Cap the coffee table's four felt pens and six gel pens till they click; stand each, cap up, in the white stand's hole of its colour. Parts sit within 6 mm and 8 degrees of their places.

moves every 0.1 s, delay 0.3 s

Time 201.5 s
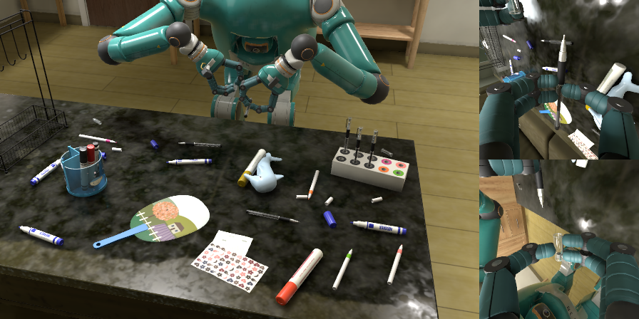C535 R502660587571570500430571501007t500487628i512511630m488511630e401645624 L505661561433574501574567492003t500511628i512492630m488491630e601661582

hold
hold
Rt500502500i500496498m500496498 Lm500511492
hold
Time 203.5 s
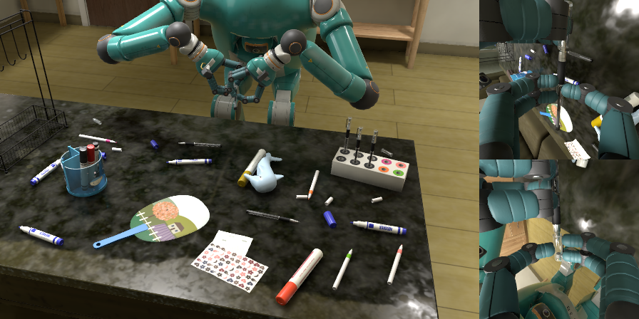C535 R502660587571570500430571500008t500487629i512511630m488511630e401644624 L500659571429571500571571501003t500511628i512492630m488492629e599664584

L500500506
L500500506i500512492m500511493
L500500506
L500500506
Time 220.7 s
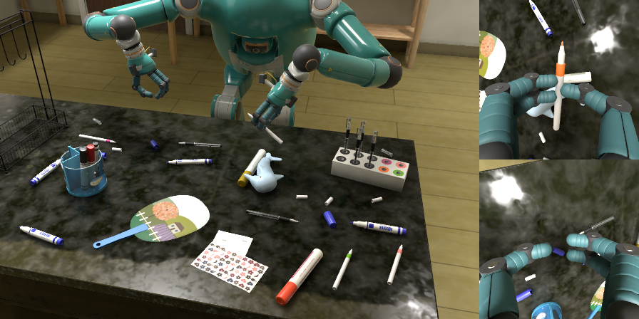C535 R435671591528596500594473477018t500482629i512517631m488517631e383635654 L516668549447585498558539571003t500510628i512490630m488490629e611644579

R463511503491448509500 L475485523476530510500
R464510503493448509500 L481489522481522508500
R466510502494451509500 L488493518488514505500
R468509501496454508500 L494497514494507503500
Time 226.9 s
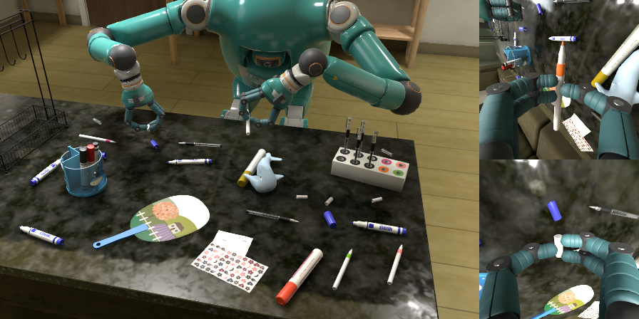C535 R441682563524597500597476498004t500489628i512510630m488510630e393642626 L509659535429571500571571500003t500510629i512491630m488490630e617649549

R534489499516543492500
R533489499518543492500
R535489498519544491500
R536489498521544491500
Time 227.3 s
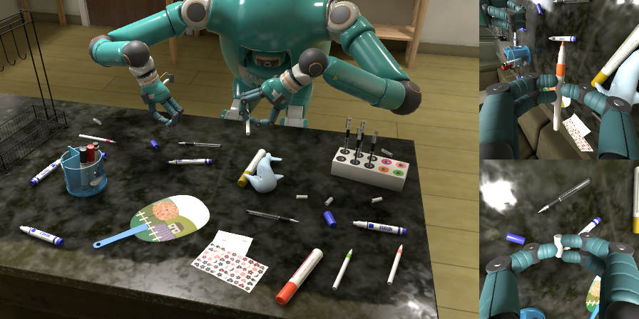C535 R457677562535594500570474433004t500489628i512510630m488510630e396646620 L509659535429571500571571500003t500510629i512491630m488490630e617649549

R536488498523544491500
R537488499524543492500
R536488500525542492500
R537487499526541491500
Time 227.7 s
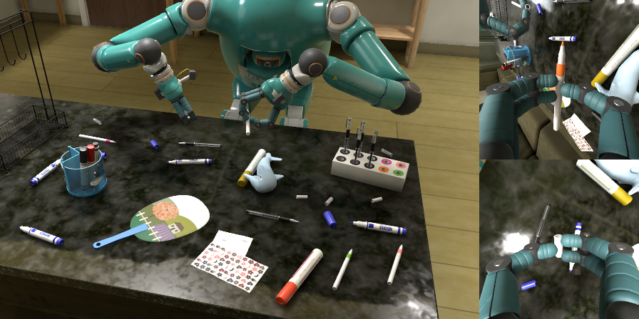C535 R472672561547588500512494401004t500489628i512510630m488510630e400649612 L509659535429571500571571500003t500510629i512491630m488490630e617649549

R537487499528540491500
R537488499529540492500
R536488499530539492500
R535488498530536492500
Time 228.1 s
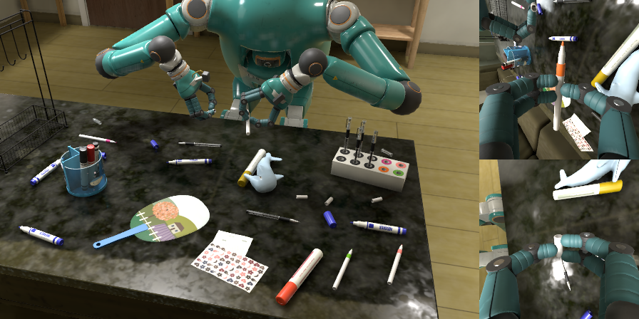C535 R489667561558582500455532417004t500489628i512510630m488510630e405651604 L509659535429571500571571500003t500510629i512491630m488490630e617649549

R532490497528532492500
R525493493522525494500
R517495490515517496500
R508497489508509498500
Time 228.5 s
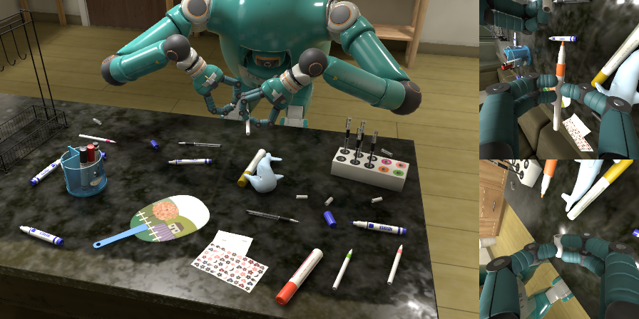C535 R504661560567574500429564472004t500489628i512510630m488510630e411653597 L509659535429571500571571500003t500510629i512491630m488490630e617649549

R502499492
R499500496
hold
hold
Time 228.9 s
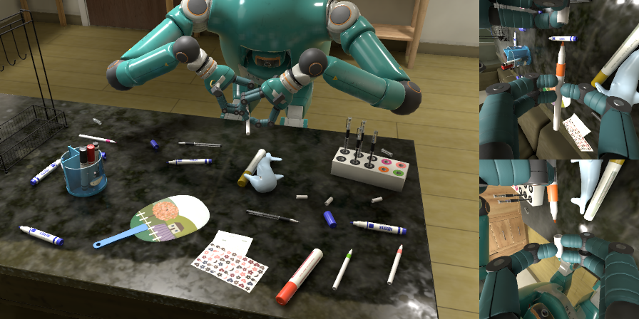C535 R510659556571571499429571501004t500489628i512510630m488510630e415653593 L509659535429571500571571500003t500510629i512491630m488490630e617649549

hold
L499500501
L498501503
L497501504
L498501505
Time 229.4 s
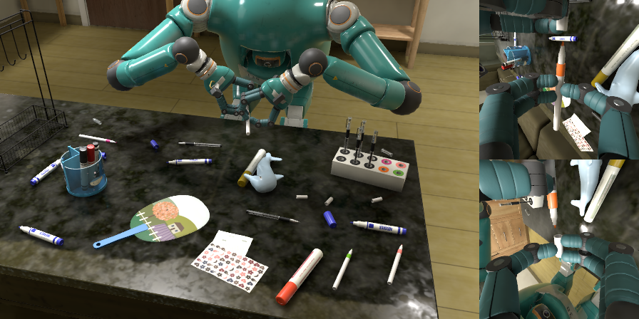C535 R510660555571571499429571501004t500489628i512510630m488510630e415653593 L509659535429570500570571500003t500510629i512491630m488490630e617649549

L500500506
L501500506
L500500505
L499500504
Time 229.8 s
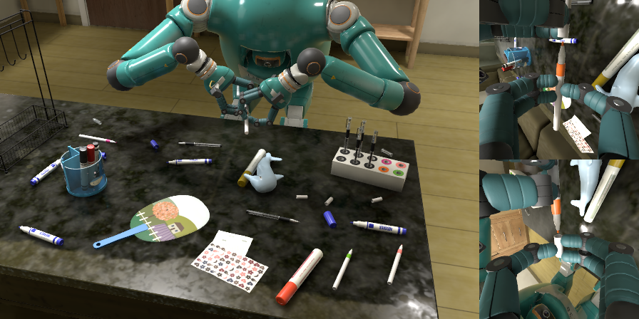C535 R510660555571571499429571501004t500489628i512510630m488510630e414653593 L508659537429571500571571500003t500510629i512491630m488490630e617649549

L499500505
L500499505i500513492
L500500505
L500500505
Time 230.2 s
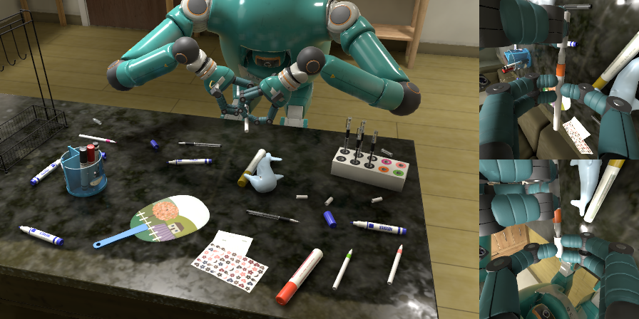C535 R510660555571571499429571501004t500489628i512510630m488510630e414653593 L508659539429570500570571500003t500510629i512491630m488490630e617650549

L500500505
L500500505
L500500505
L501500505
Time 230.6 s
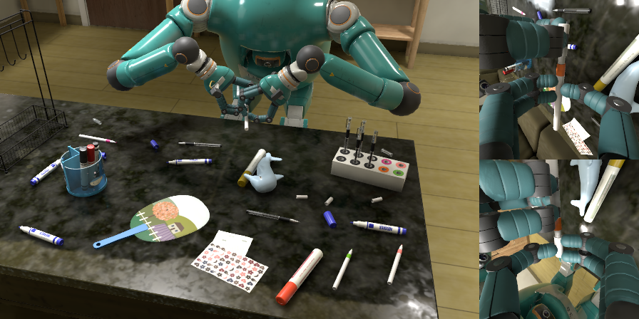C535 R510660555571571499429571501004t500489628i512510630m488510630e414653593 L508659542429570500570571500003t500510629i512491630m488490630e617650549

Rt500513491i500489493m500488492 L501500505
L500500505
L500500504
L500500501
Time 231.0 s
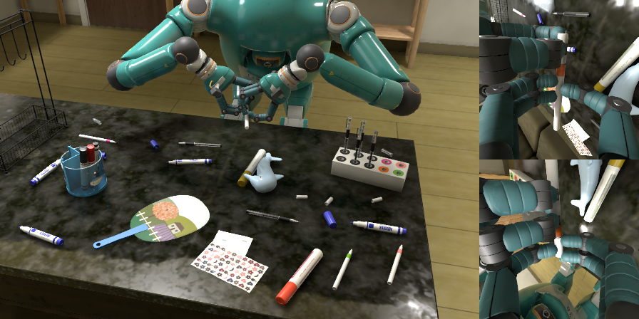C535 R510660556571571499429571501004t500489628i512510630m488510630e414653593 L508659543429570500570571500003t500510629i512491630m488490630e617650549

L500500498
L500500496
L500500495
L500500495
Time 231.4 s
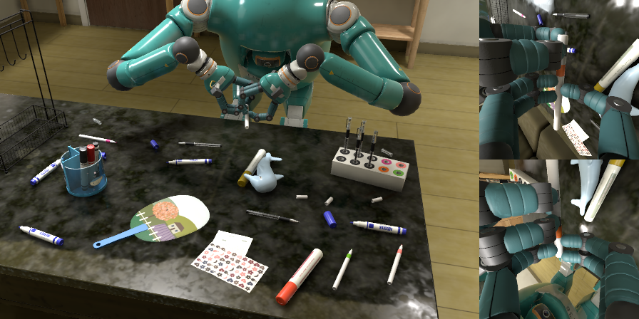C535 R510660556571571499429571501004t500489628i512510629m488510630e415653593 L508659544429571500571571500003t500510629i512491630m488490630e617650549

hold
hold
hold
R500500500
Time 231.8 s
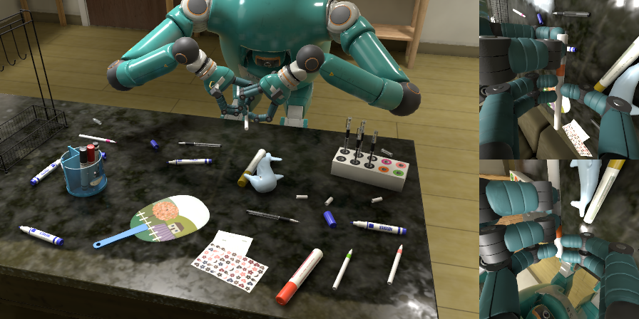C535 R510660555571571499429571501004t500489628i512510630m488510630e415653593 L508659543429570500570571500003t500510629i512491630m488491630e617650549

hold
hold
hold
R500500500
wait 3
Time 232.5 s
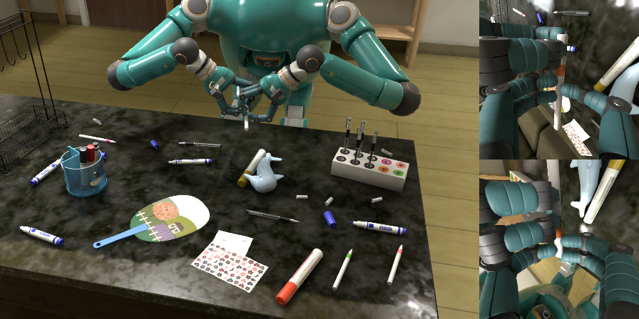C535 R510660554571571499429571501004t500489628i512510630m488510630e415653593 L508659542429570500570571500003t500510629i512491630m488490630e617650549

hold
Rt500507496i500494497m500494497
Rt500499500i500499500m500499500
Rt500498500i500501500m500501500
Rt500497500i500503500m500503500
Rt500497500i500504500m500504500
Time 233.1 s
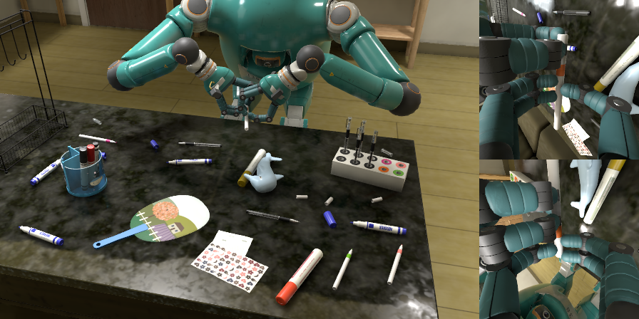C535 R510660554571571499429571501004t500489629i512510630m488510630e415653593 L508659542429571500571571500003t500510629i512491630m488490630e617650549

Rt500493500i500508500m500507500
hold
Rm500505500
Ri500502501
Rt500500501
